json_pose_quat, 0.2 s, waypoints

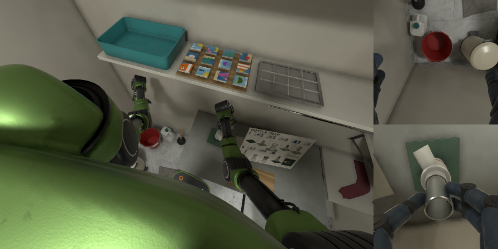R 560 -34 205, 0 3 -100, -6 100 3, 23, tips 0 -20 145, 12 20 146, -12 21 146. L 442 593 199, 0 0 -100, -100 0 0, 126, tips 0 75 145, 12 -74 147, -12 -74 147. Base. Camera 92 31 1029, 41 20 -89, 45 -89 0
{"right": {"position": [0.560, -0.034, 0.205], "rotation": [0.000, 0.030, -0.999, -0.013], "gripper": 0.023, "thumb": [0.000, -0.020, 0.145], "index": [0.012, 0.020, 0.146], "middle": [-0.012, 0.021, 0.146]}, "left": {"position": [0.442, 0.593, 0.199], "rotation": [0.001, 0.707, -0.707, 0.000], "gripper": 0.126, "thumb": [0.000, 0.075, 0.145], "index": [0.012, -0.074, 0.147], "middle": [-0.012, -0.074, 0.147]}, "base": [0.000, 0.000, 0.000]}

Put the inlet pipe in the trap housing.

{"right": {"position": [0.560, -0.034, 0.197], "rotation": [0.000, 0.029, -0.999, -0.013], "gripper": 0.008, "thumb": [0.000, -0.011, 0.142], "index": [0.012, 0.014, 0.144], "middle": [-0.012, 0.012, 0.143]}}
